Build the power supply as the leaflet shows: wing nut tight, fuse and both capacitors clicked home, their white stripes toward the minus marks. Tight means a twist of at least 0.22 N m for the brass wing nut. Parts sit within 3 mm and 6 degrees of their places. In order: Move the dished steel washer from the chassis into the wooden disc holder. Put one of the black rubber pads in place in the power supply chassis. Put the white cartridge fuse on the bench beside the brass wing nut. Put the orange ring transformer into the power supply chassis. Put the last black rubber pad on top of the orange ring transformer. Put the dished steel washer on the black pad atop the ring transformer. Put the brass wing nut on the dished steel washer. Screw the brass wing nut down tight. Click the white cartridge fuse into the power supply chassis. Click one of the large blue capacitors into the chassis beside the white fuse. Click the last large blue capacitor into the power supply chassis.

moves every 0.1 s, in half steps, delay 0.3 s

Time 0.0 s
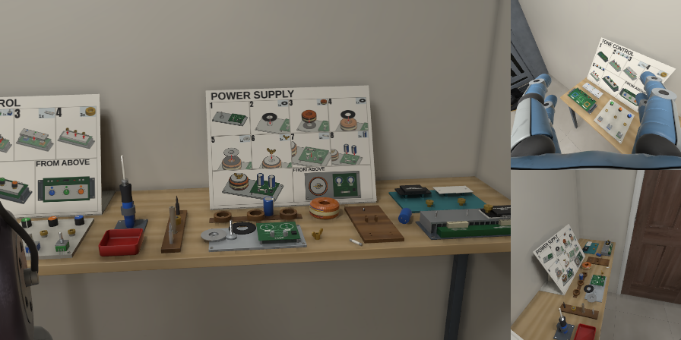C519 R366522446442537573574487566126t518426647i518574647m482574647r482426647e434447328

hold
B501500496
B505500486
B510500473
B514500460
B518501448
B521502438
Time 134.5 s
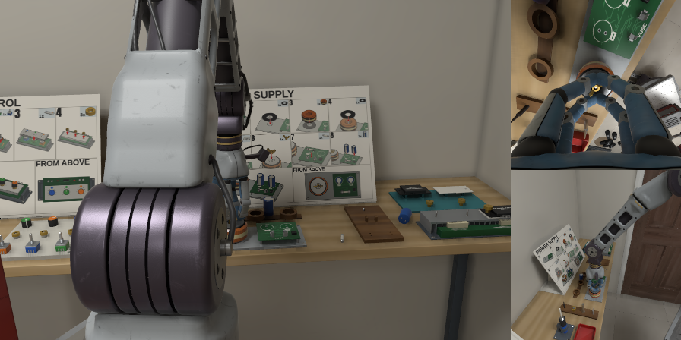C519 R482602484500600500538500408000t518497646i518506646m482505647r482496646e477471420

R500500500500498500500t500524485
hold
hold
hold
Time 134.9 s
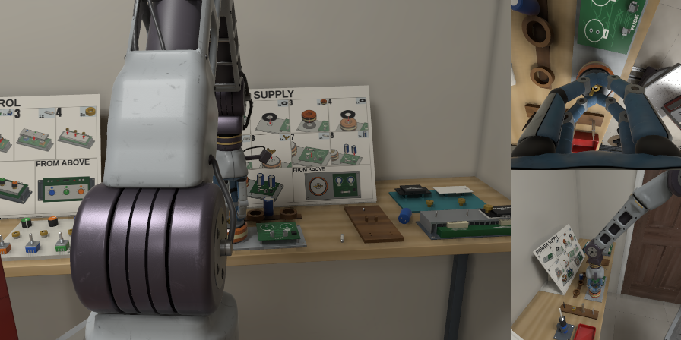C519 R482602484500600500531500405000t518497646i518506646m482505647r482496646e477471420

hold
R500500500500508500500
R500500500500514500500
R500500500500516500500
R500500500500514500500
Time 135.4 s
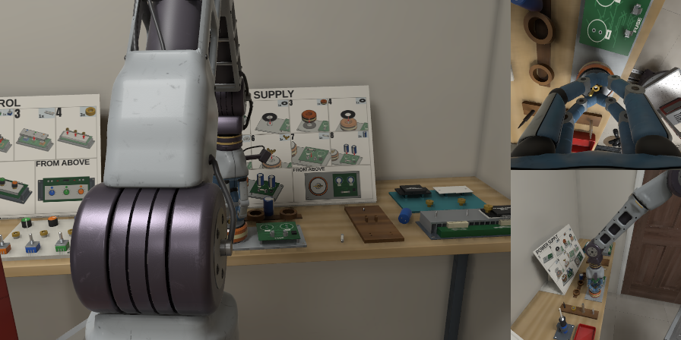C519 R482602484500600500531500405000t518497646i518506646m482505647r482496646e477471420

R500500500500512500500
R500500500500510500500
hold
hold
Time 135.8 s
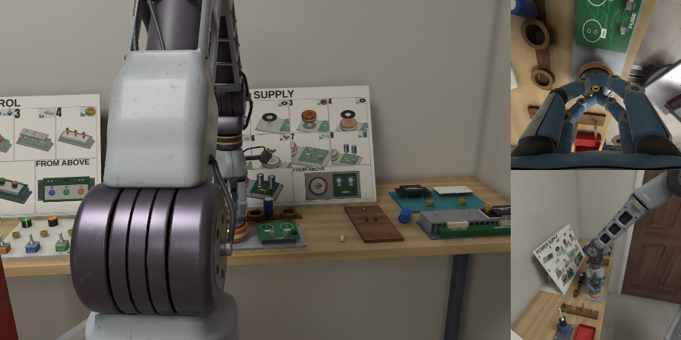C519 R482602484500600500522500403000t518497646i518506646m482505647r482496646e477471420

R500498500500488500500
R500496500500472500500
R500490500500470500500
R500482500500474500500
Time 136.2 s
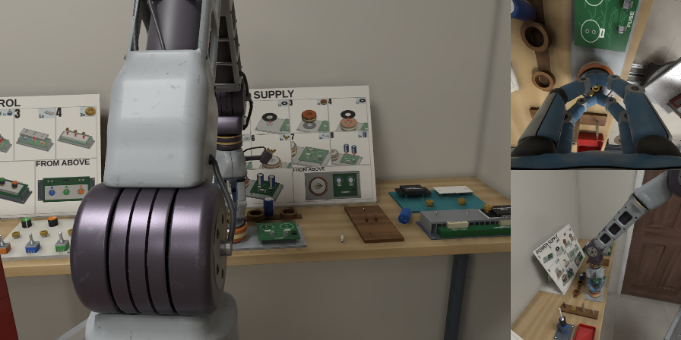C519 R482602484500600500525500403000t518497646i518507646m482505647r482496646e477471420

R500476500500484500500
R500472500
R500480500
hold
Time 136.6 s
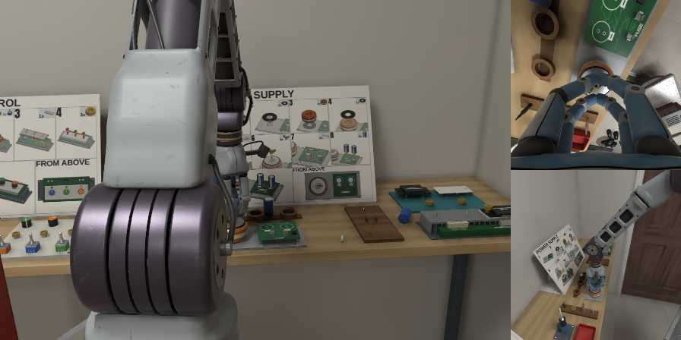C519 R482599484500600500543500410000t518497646i518507646m482505647r482496646e477469418

hold
hold
Rt500519488i500471482m500469479r500531479
Rt500512494i500479489m500478488r500522488
Rt500484506i500508504m500508503r500491504
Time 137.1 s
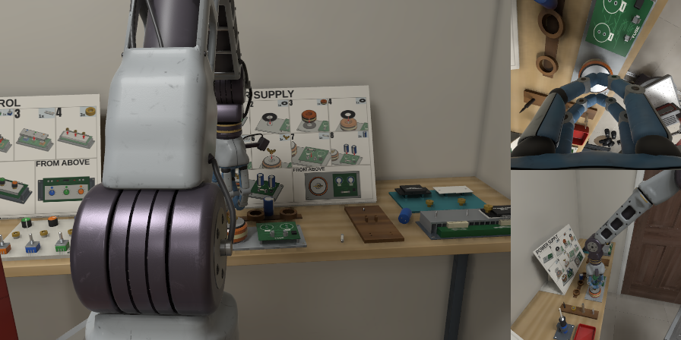C519 R482596484500600500543500410000t518497646i518507646m482505647r482496646e477468416

Rt500450507i500543507m500539507r500457507
Rt500436501i500555504m500559502r500443503
Rt500449495i500556496m500552499r500448498
Rt500474493m500535493r500465493
Rt500491497i500518495m500518495r500481495
Rt500496499
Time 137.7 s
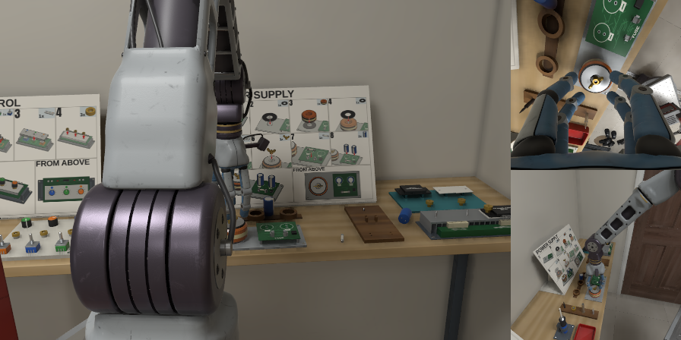C519 R482596484500600500543500410090t518443652i518549653m482548653r482452653e477468416

Rm500505498
Rm500502499r500499499
R512500500504494498500t500506499i500497499m500498499r500502499
R537500500514482492500t500510500i500493500m500494500r500506500
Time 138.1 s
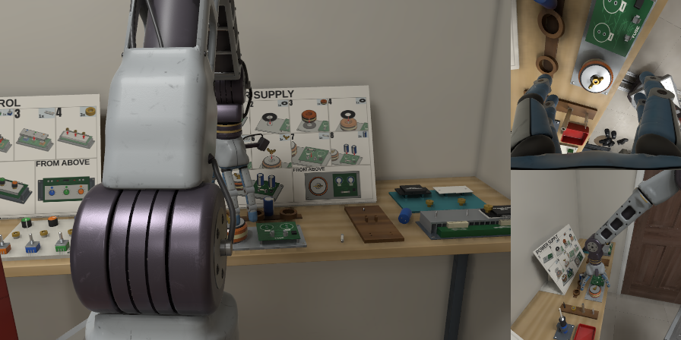C519 R482596484500600500543500410126t518426647i518574647m482573648r482427647e477468416

R564502500525468484500t500511500i500491500m500491500r500508500
R586504499533458479500t500510500i500490500m500490500r500510500
R597504500535454476500t500507500i500490500m500490500r500510500
R604504500536452474500t500505499i500490499m500490499r500510499
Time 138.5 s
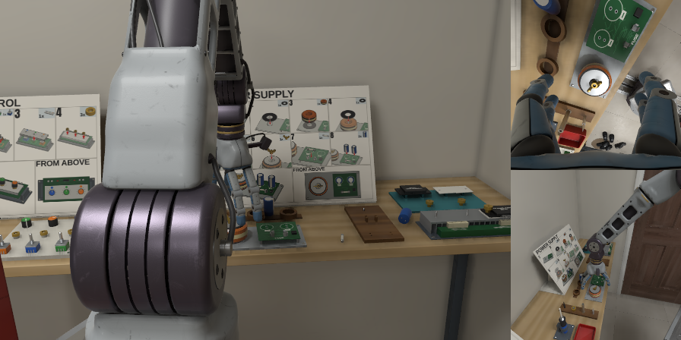C519 R487597484503600507551504414120t518433647i518569647m482569647r482431647e479466413

R604504500534452473500t500504500i500490500m500489500r500511500
R601504501533456475500t500505500i500490500m500489500r500511500
R598506501532460477500t500506500i500489499m500489499r500511499
R607504502533460475500t500507499i500489495m500489494r500511494
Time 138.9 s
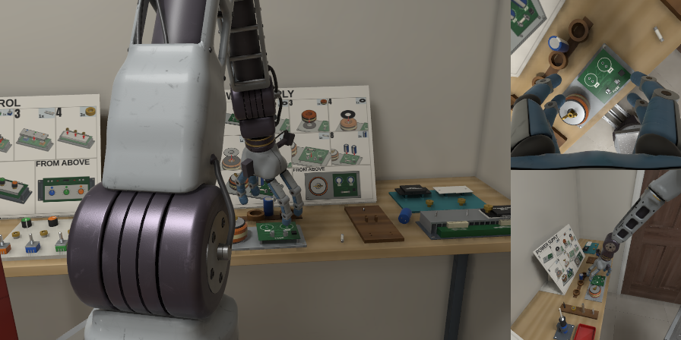C519 R509597485514593535578511439097t518443647i518556647m482556647r482444647e487464408

R610506501534462473500t500508500i500489491m500489490r500511490
R589516498528470479500t500508498i500490488m500489487r500511487
R563522499520480486500t500509494i500490488m500490489r500510489
R532516500511488493500t500509491i500490493m500490494r500510494
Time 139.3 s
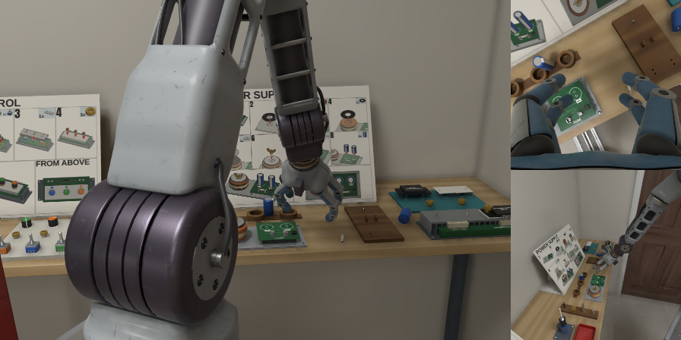C519 R531598486515579560595506468075t518451646i518542644m482541643r482459643e503468408

R512508500t500509488i500490496m500490497r500510497
R500502500501500498500t500509490i500490499m500494499r500506499
Rt500509494i500494500m500495500r500505500
Rt500507497i500495500m500495500r500505500
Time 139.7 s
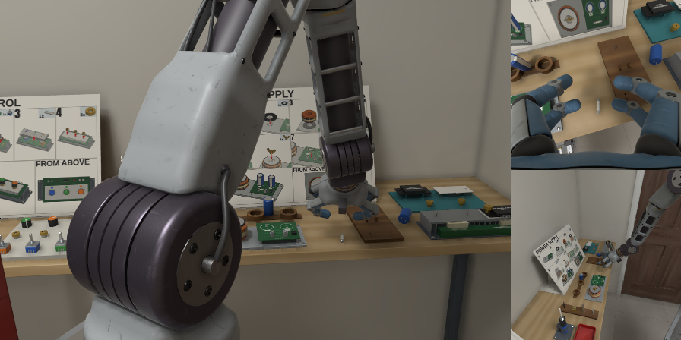C519 R542602486512570571598501482050t518463639i518529631m482528631r482472631e512473409

Rt500506499i500497500
Rt500505500r500503500
R500506500t500507500i500496500m500496500r500504500
R502524501t500505500r500504500
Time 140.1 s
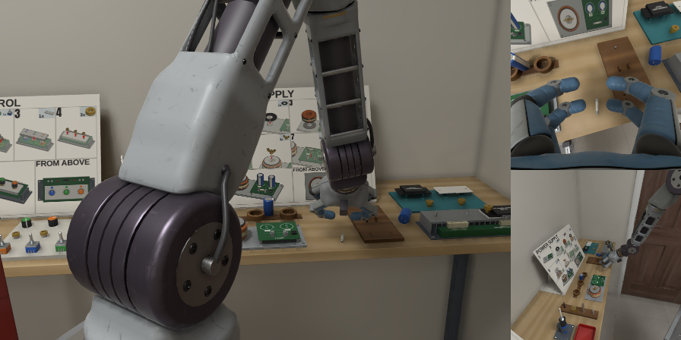C519 R542602486513569571598500482032t518473631i518521631m482521631r482479631e512473410

R502542504497500501500t500504500m500497500
R503546502t500504500
R502540501t500501499i500497499m500497499r500503499
R502532501t500499500i500499500m500499500r500501500
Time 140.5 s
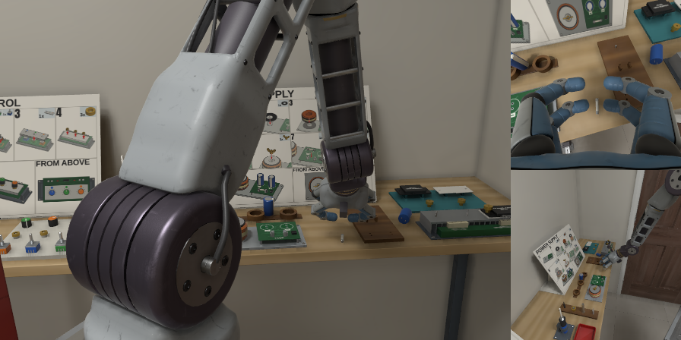C519 R542605486513570571598500482021t518480631i518517631m482517631r482483631e514476413

R500522500t500499500
Rt500502500i500501500m500501500r500499500
R500502500t500503500m500501500r500499500
hold
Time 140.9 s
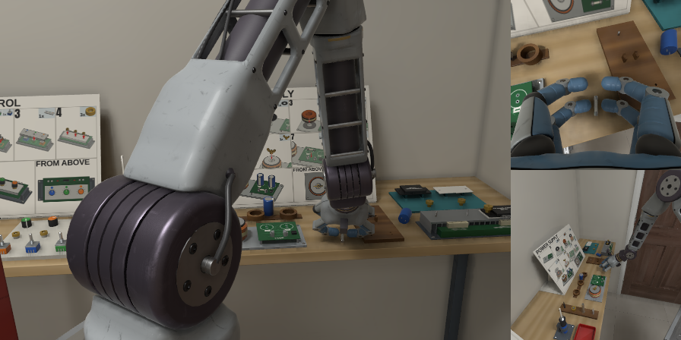C519 R543613487513570570598500482018t518482630i518515630m482515630r482485630e516481417

hold
Rt500502500i500498500m500498500r500502500
Rt500505500i500495500m500496500r500505500
hold
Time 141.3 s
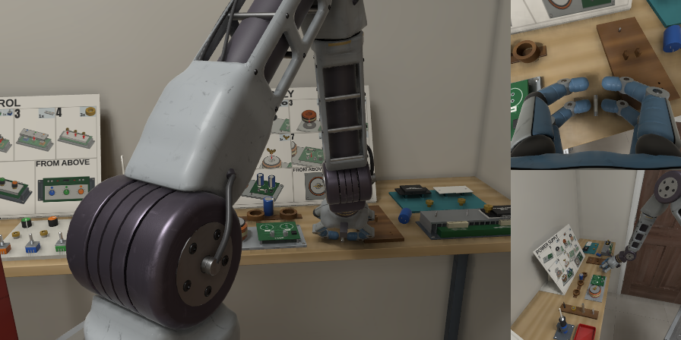C519 R543614487513570570598500482016t518484630i518516630m482515630r482484630e516481417

Rt500504500i500495500m500496500r500505500
Rt500503500i500495500m500496500r500505500
Rt500503500i500495500m500496500r500505500
Rt500503500i500495500m500496500r500505500
Rt500504500i500496500m500500501r500500501
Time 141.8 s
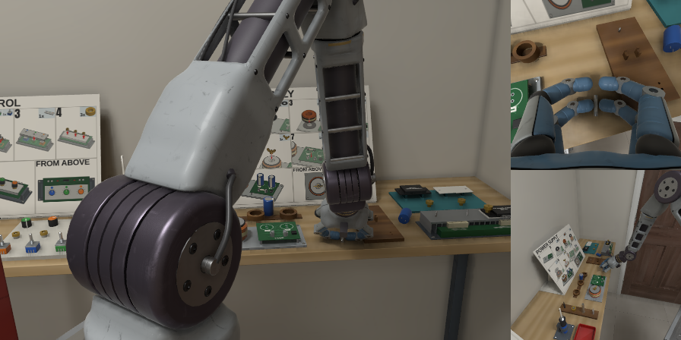C519 R543614487513570570598500482005t518490630i518511630m482511630r482490630e517481417

Rt500504500r500499500
R500502500t500500499i500498498m500497498r500503498
Rt500501497i500495496m500494496r500506496
Rm500494497
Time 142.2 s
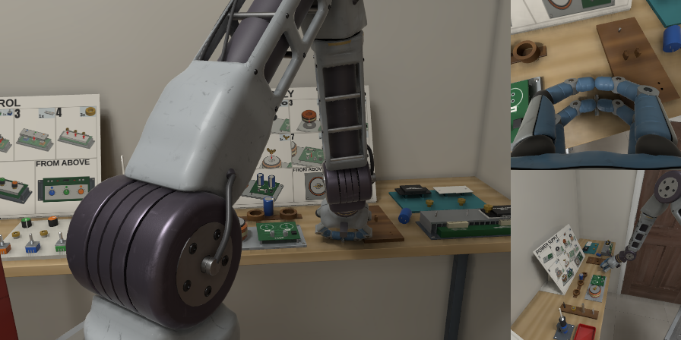C519 R543614487513570570598500482000t518493631i518506631m482509631r482492631e516481417

hold
Rt500504498i500493496m500491495r500509495
R500498500t500508495i500487491m500485490r500516490
R500496500t500513492i500481486m500479485r500522484
R500490500
